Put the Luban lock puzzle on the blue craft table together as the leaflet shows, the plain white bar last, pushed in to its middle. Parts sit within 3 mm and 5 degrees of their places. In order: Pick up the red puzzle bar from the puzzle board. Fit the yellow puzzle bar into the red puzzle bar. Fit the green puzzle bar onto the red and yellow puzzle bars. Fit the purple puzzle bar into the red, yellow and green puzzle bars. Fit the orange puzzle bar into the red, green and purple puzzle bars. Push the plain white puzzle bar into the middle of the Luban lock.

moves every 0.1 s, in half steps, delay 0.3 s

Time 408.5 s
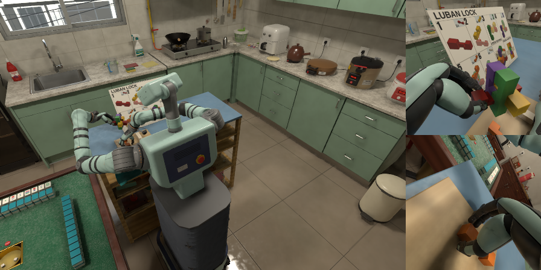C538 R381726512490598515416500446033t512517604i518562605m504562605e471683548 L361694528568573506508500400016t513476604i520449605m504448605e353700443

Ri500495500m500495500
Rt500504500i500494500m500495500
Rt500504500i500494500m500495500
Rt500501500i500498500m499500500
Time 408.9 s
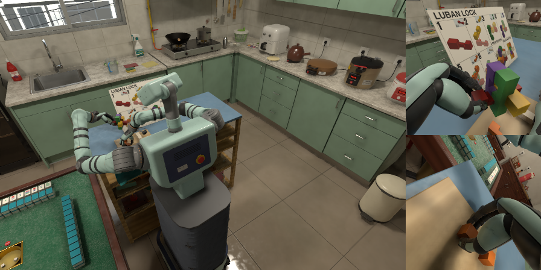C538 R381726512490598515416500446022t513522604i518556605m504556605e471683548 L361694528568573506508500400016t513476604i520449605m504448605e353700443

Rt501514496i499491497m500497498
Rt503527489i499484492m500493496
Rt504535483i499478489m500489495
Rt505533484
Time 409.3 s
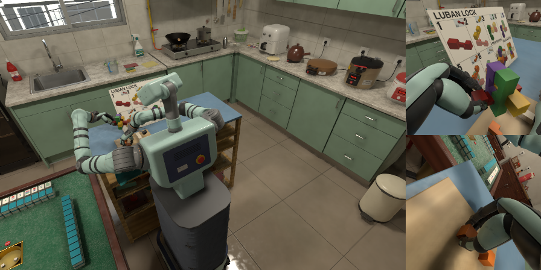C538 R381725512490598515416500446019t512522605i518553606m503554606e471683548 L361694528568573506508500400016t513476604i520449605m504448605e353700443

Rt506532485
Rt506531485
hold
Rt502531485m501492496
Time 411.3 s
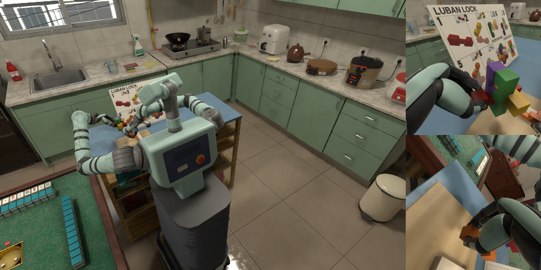C538 R393706518493598519405500468015t506526603i515553605m503555605e480666555 L360699528568573506509500400016t513476604i520449605m504448605e354702442

R416428500490518499500 L493524496
R408450500489512501500t512529487 L494522498
R412486501486506504500t515529487 L495522496
R422516502485500505500t515529487 L498526496
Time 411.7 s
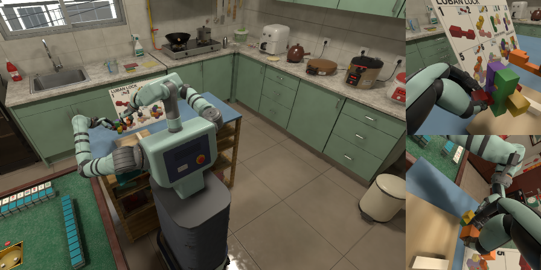C538 R382687520499599517401501489015t506526603i515553605m503555605e469652548 L358705527569572506509500400016t513476604i520449605m504448605e355705440

R451532503488498505500t511529486m501491496 L500528497
R480534502t502529487i503478491m500496499 L501528498e515516505
R496522502t493526488i503479491m500500501 L503524500
R503510500 L504520498
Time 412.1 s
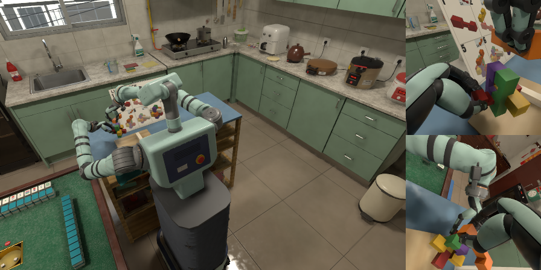C538 R364686520499600505400500492014t520525604i514553605m503550604e457656538 L356711527569572506509500400016t513476604i520449605m504448605e357708439

L504510498
L503500500500498500500
hold
hold
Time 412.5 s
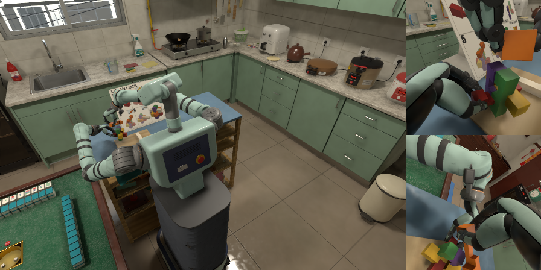C538 R362691520498600504400498492013t519527603i513554605m503551605e457658538 L356717526569572506509500400016t513476604i520449605m504448605e359711439

hold
hold
Rt500526488
hold
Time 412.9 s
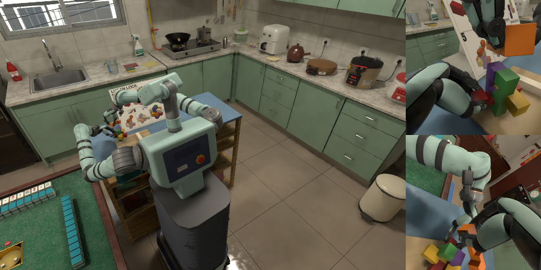C538 R362691520498600504400498492015t516526603i513554605m503553606e457658538 L356717527569572507510500401016t513476604i520449605m504448605e359711439

Rm501496499
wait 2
R504508498506490502500 L503502500498500499500
R505518497513480503500 L503508500
R507526498517474504500 L503510500498500499500
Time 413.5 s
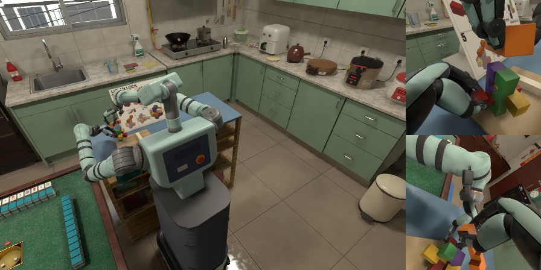C538 R362691520498600504400498492015t516526603i513554605m503553606e457658538 L356717527569572507510500401016t513476604i520449605m504448605e359711439

R507530498519472506500 L504510498498500499500
R505528497517474504500 L504506498
R505526497516478503500
R507518495509488502500
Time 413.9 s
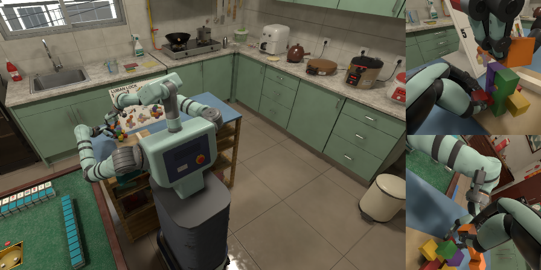C538 R362697520493599515403497474015t516526603i513554605m503553606e458663540 L356720527570572506510499401016t513476604i520449605m504448605e359712439

R505508497
hold
hold
hold
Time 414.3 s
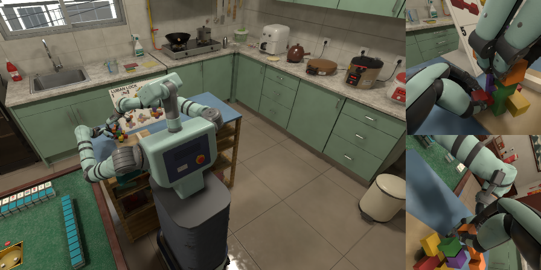C538 R363701520489597522407498464015t516526603i513554605m503553606e458666540 L356720527570571506510499401016t513476604i520449605m504448605e360712439

R506496500
R506496500501502498500
hold
R504494498503502500500
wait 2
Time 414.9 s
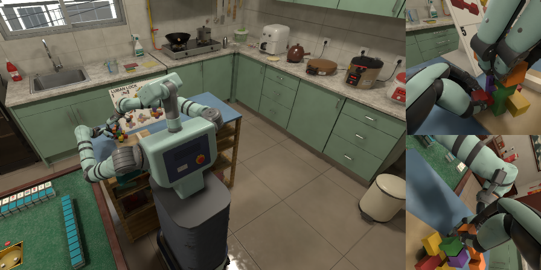C538 R363701520490597522406499465015t516526603i513554605m503553606e458666540 L356720527570571506510499401016t513476604i520449605m504448605e360712439

hold
R504500498
R504504498
R503504497
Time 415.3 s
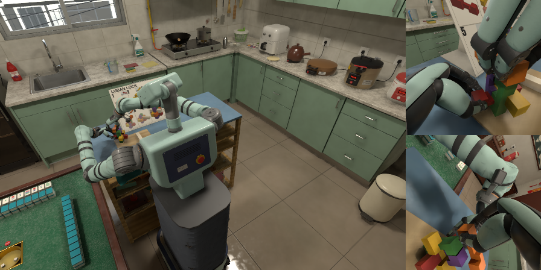C538 R363701520491597523406499466015t516526603i513554605m503553606e458665540 L356720527570571506510499401016t513476604i520449605m504448605e360712439

R502502494502500501500
R504502493503500500500
R505500491503500500500
R505498491504500501500
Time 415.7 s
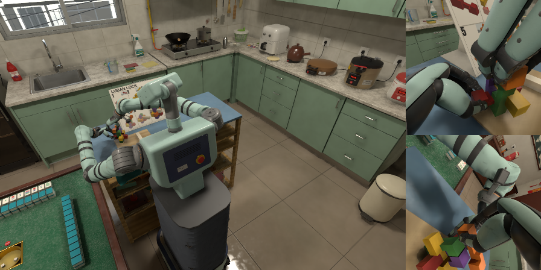C538 R363702519490597524406499466015t516526603i513554605m503553606e458666540 L356720527570571506510499401016t513476604i520449605m504448605e360712439

R505498494504500501500
R505500494507500501500
R504502495509500502500
R503502497510500501500
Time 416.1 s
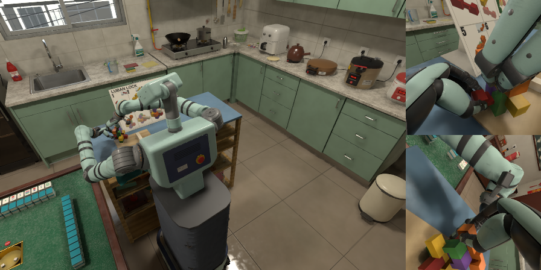C538 R363703518490596526406500466015t516526603i513554605m503553606e458666539 L356720527570571506510499401016t513476604i520449605m504448605e360712439

R504502495510500501500
R504502495510500501500
R504502495509498502500
hold
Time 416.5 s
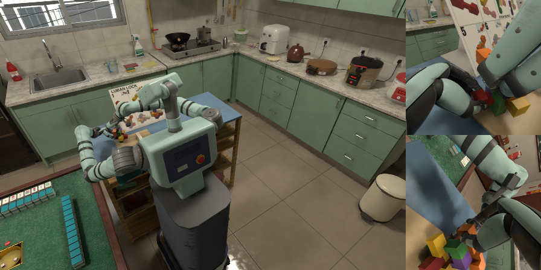C538 R363704517490594533406502466015t516526603i513554605m503553606e457666539 L356720527570571506510499401016t513476604i520449605m504448605e360712439

R503498500503500500500
hold
hold
R504496498
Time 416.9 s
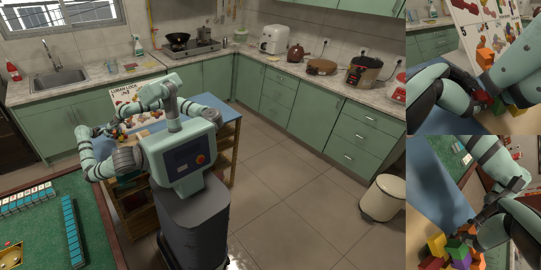C538 R363705517489592537406503465015t516526603i513554605m503553606e457665538 L356720527570571506510499401016t513476604i520449605m504448605e360712439

hold
hold
R504502501
R504508501
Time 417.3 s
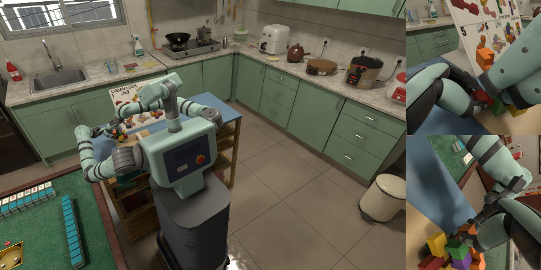C538 R363705517489592538406503465015t516526603i513554605m503553606e457665538 L356720527570571506510499401016t513476604i520449605m504448605e360712439

R506512500499502502500
R506512500
R504514501
R504514501502500501500
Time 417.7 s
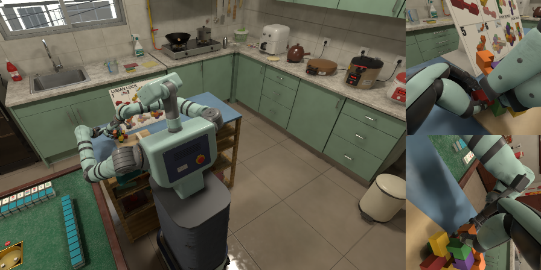C538 R363707517489592537406503466015t516526603i513554605m503553606e457667539 L356720527570571506510499401016t513476604i520449605m504448605e360712439

R504514501
R504514501
R504510498
R504506498
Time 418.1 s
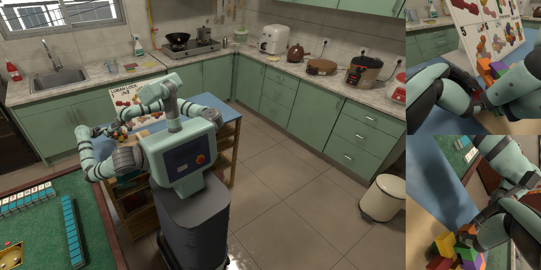C538 R364711518489592538406502466015t516526603i513554605m503553606e458669539 L356720527570571506510499401016t513476604i520449605m504448605e360712439

hold
R503498500
hold
hold
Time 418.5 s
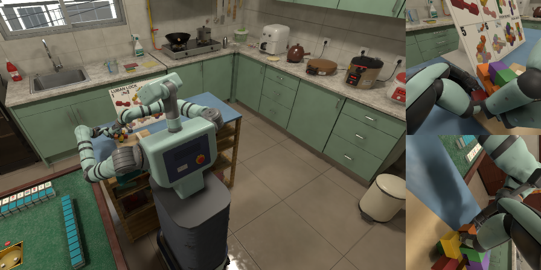C538 R364713518489592538406502466015t516526603i513554605m503553606e458671539 L356720527570571506510499401016t513476604i520449605m504448605e360712439

hold
R506496500t500514495i502488496m500498499
Rt499500500i500499500m500499500
R506498500t500499500i500501500m500501500 L503496500
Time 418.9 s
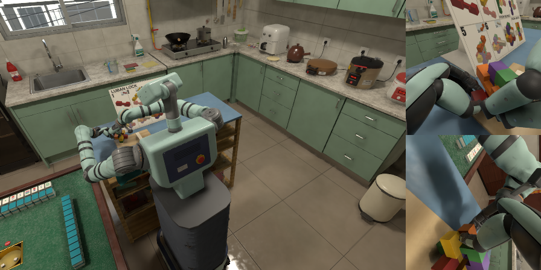C538 R364713518489592538406502466015t516526603i513554605m503553606e458671539 L356720527570571506510499401016t513476604i520449605m504448605e360712439

R506496500497502500500t500499500i500501500m500502500
R504484501486516498500t500499500i499502500m500502500
R500472503473530498500t500498500i499502500m500503500
R497470503471534497500t499493500i501506499m500507499
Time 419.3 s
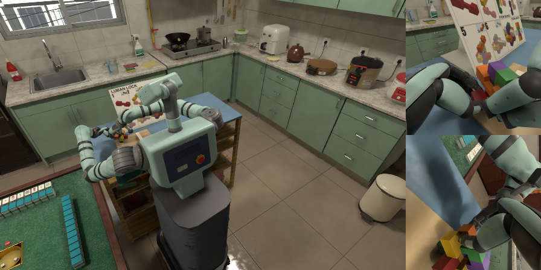C538 R364713518489592537406502467019t516524604i513556606m503555606e458671539 L356720527570571506510499401016t513477604i520449605m504448604e360712439

R497474503476530498500t498494500i502504499
R500482503486518498500i504503500m501504499
Rt498498501
R503496500499500502500i503500501
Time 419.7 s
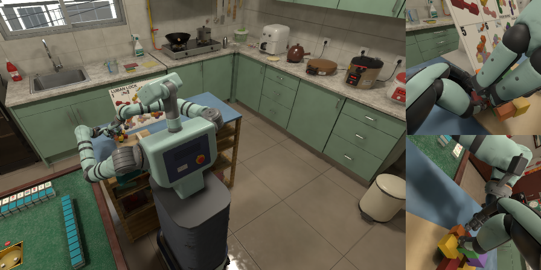C538 R364708518498598520401500489029t515519604i514561605m503561606e457668538 L356720527570571506510499401016t513476604i520449605m504448605e360712439

hold
hold
R504498498t499504500i500496500m500498500
R504502498t499506500i500493500m500495500
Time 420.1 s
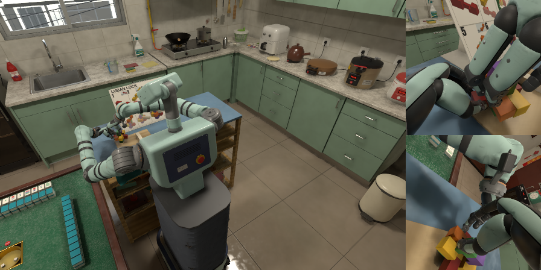C538 R363708518498599517400499491032t513517605i518562606m504562605e457668538 L356720527570571506510499401016t513476604i520449605m504448605e360712439

R503506500501500498500i500493499
R503508500t500505500i500493500m500495500
R503508500t500505500i500494500m500495500
R503506500t500505500i500495500m500495500
R503506500498500499500t500505500i500494500m500495500
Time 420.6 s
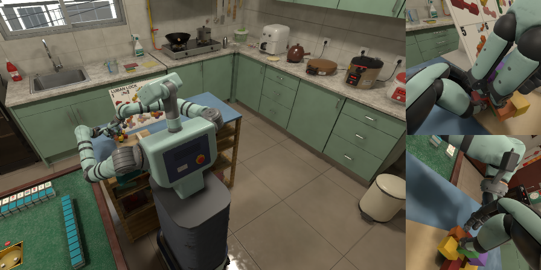C538 R363709518499598518400500491021t512522605i518555605m504558605e457669538 L356720527570571506510499401016t513476604i520449605m504448605e360712439

R503508500t500505500m500495500
R504508498t500505500m500495500
R504506498t500504499i500497499m500499500
R504504498t501511496i500493497m500497498
